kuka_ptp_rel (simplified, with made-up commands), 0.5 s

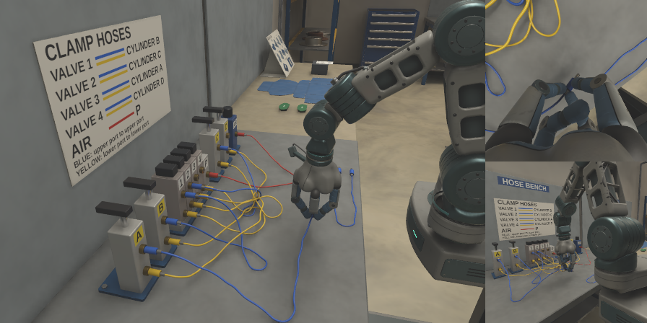R joints -68 76 9 129 7 41 167, 414 77 74, 0 -9 -100, -100 1 0, 3, tips 0 -12 158, 27 0 159, 0 10 158, 23 0 99. Torso joints 577. Base. Camera 407 831 606, 22 -86 -46, -97 -24 -1

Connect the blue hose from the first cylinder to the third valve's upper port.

PTP_REL {A1 1.94, A2 0.54, A3 -4.27, A4 -0.70, A5 -3.10, A6 -2.95, A7 -16.38}
GRIP(0.0)
